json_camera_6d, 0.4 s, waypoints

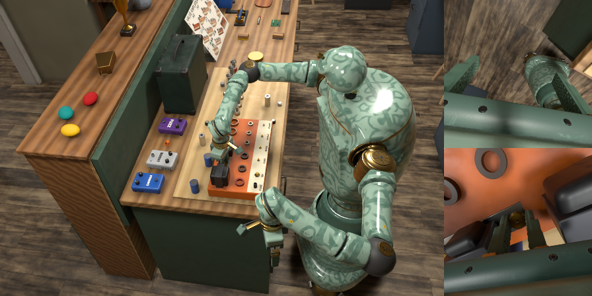R 8 66 1576, 8 68 73, -41 69 -60, 22. L 145 286 1136, 8 68 73, -10 -72 68, 110. Base. Camera 2079, -8 -68 -73
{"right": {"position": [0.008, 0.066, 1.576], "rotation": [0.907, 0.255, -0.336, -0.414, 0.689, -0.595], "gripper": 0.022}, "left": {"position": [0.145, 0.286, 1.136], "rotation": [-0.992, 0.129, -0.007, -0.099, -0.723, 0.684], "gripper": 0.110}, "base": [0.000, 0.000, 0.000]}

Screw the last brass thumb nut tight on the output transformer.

{"right": {"position": [0.007, 0.066, 1.574], "rotation": [0.652, 0.519, -0.552, -0.754, 0.521, -0.400], "gripper": 0.012}, "left": {"position": [0.145, 0.287, 1.136], "rotation": [-0.992, 0.127, -0.010, -0.100, -0.726, 0.680], "gripper": 0.110}, "base": [0.000, 0.000, 0.001]}
